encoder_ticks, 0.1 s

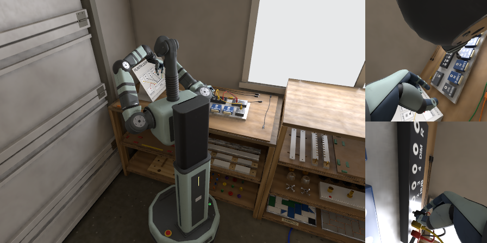R joints 121 -10 -41 128 15 11 21, 305 -532 85, -51 -48 -71, 68 -74 1, 0, tips 14 30 105, 13 48 106, 5 38 53, -8 37 47. L joints 139 -4 70 70 34 -44 -55, 456 -167 328, 0 0 -100, -30 95 0, 13, tips 13 -21 104, 13 -57 105, 5 -37 62, -9 -34 55. Torso joints 664. Base. Camera -857 584 996, 66 -47 -58, -59 -81 -3
3430,1929,1578,3503,2220,2169,2290,0,14,30,105,13,48,106,5,38,53,-8,37,47,3627,1997,2841,2841,2440,1553,1424,13,13,-21,104,13,-57,105,5,-37,62,-9,-34,55,664,0,0,2048

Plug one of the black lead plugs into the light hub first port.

3423,1934,1579,3501,2220,2174,2294,0,18,61,89,20,18,88,5,38,53,-8,37,47,3626,1996,2841,2839,2440,1552,1424,13,13,-21,105,13,-58,105,5,-37,62,-9,-34,55,663,0,0,2048
